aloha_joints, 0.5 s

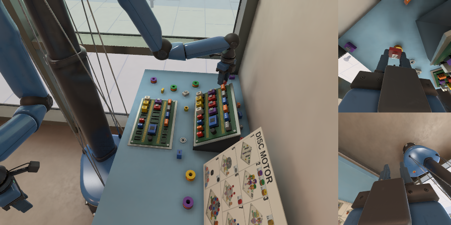R joints 40 -5 116 0 -112 50, 323 -419 114, 0 0 -100, -100 1 0, 30. L joints 46 19 83 0 -102 -50, 404 558 93, 0 1 -100, -7 -100 -1, 33. Torso joints 755. Base. Camera 817 -278 761, -49 50 -72, 72 70 0
[0.811, 0.326, 1.453, -0.004, -1.772, -0.877, 0.35, 0.695, -0.080, 2.030, -0.002, -1.949, 0.881, 0.32, 0.755, 0.000, 0.000, 0.000]

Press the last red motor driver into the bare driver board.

[0.809, 0.089, 1.805, -0.003, -1.893, -1.056, 0.00, 0.696, -0.080, 2.029, -0.001, -1.948, 0.881, 0.32, 0.755, 0.000, 0.000, 0.000]
